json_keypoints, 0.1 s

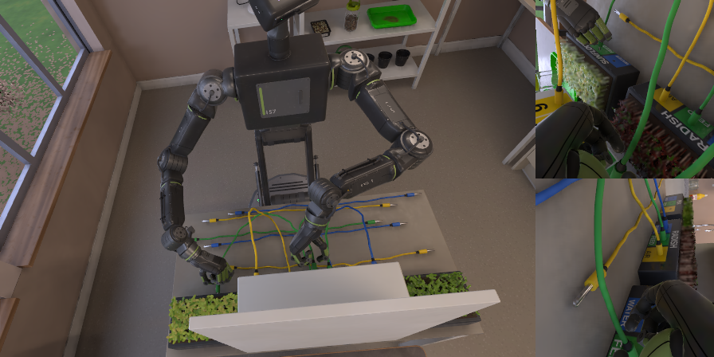R 562 -285 33, 65 0 -76, 0 100 0, 11, tips 18 29 107, 17 65 107, 7 44 74, -10 40 66, -22 39 60. L 580 25 208, 64 29 -71, 0 93 38, 11, tips 18 -29 107, 17 -65 108, 6 -43 74, -10 -40 66, -21 -39 60. Base. Camera 830 -43 1035, -56 -4 -83, 7 99 -10
{"right": {"points": [484.1, -285.3, 124.4, 562.0, -300.6, 33.1, 562.1, -269.9, 33.3], "thumb": [17.8, 28.8, 106.6], "index": [17.5, 65.3, 107.4], "middle": [6.6, 43.6, 74.2], "ring": [-10.0, 40.1, 65.9], "little": [-21.5, 39.1, 59.6]}, "left": {"points": [502.8, -9.3, 292.8, 580.1, 39.6, 213.6, 580.1, 11.2, 202.0], "thumb": [17.7, -28.5, 106.6], "index": [17.5, -65.2, 107.6], "middle": [6.2, -43.2, 73.9], "ring": [-9.7, -40.4, 65.8], "little": [-21.0, -39.4, 59.8]}, "base": [0.0, 0.0, 0.000]}

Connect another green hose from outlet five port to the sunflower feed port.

{"right": {"points": [484.0, -285.2, 124.5, 562.0, -297.6, 33.3, 562.1, -272.5, 33.5], "thumb": [17.8, 33.8, 106.6], "index": [18.5, 60.3, 108.4], "middle": [6.6, 43.8, 73.7], "ring": [-10.0, 40.4, 65.6], "little": [-21.0, 39.3, 59.8]}, "left": {"points": [501.7, -9.4, 292.7, 579.0, 36.9, 212.4, 579.0, 13.6, 202.9], "thumb": [17.7, -33.5, 106.6], "index": [18.5, -60.2, 107.6], "middle": [6.1, -43.7, 73.5], "ring": [-9.8, -40.3, 64.9], "little": [-20.7, -39.4, 60.0]}, "base": [0.3, 0.0, 0.000]}
